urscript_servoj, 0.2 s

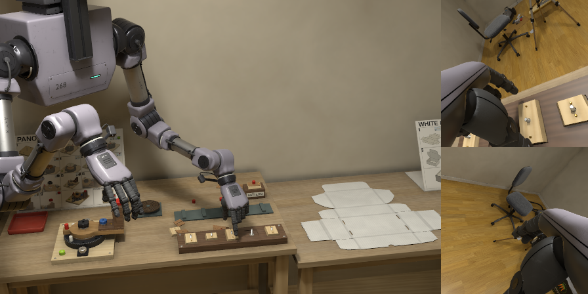R joints 19 17 123 -164 104 -171, 488 -203 1242, 0 0 -100, 100 0 0, 96, tips 15 -12 123, 26 105 124, 5 106 125, -16 106 122, -40 102 103. L joints -12 15 94 31 -50 -30, 388 327 907, -2 3 -100, -91 40 3, 61, tips 15 5 124, 25 -97 127, 5 -43 74, -11 -40 66, -27 -38 59. Torso joints 783. Base. Camera 1451 -933 1879, -61 69 -38, 76 65 -2
servoj([0.3329, 0.2889, 2.1503, -2.8581, 1.8135, -2.9793]) # right
rq_move(0) # right
set_thumb([0.015, -0.012, 0.123]) # right
set_index([0.026, 0.105, 0.124]) # right
set_middle([0.005, 0.106, 0.125]) # right
set_ring([-0.016, 0.106, 0.122]) # right
set_little([-0.040, 0.102, 0.103]) # right
servoj([-0.2062, 0.2683, 1.6396, 0.5397, -0.8663, -0.5235]) # left
rq_move(94) # left
set_thumb([0.015, 0.005, 0.124]) # left
set_index([0.025, -0.097, 0.127]) # left
set_middle([0.005, -0.043, 0.074]) # left
set_ring([-0.011, -0.040, 0.066]) # left
set_little([-0.027, -0.038, 0.059]) # left
set_torso([0.783])
set_base([0.000, 0.000, 0.0000])

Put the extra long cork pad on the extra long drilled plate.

servoj([-0.2524, 0.1809, 1.6651, 0.2054, -0.8318, -0.1710]) # left
rq_move(125) # left
set_thumb([0.015, -0.002, 0.124]) # left
set_index([0.024, -0.089, 0.124]) # left
set_base([0.000, 0.000, -0.0001])
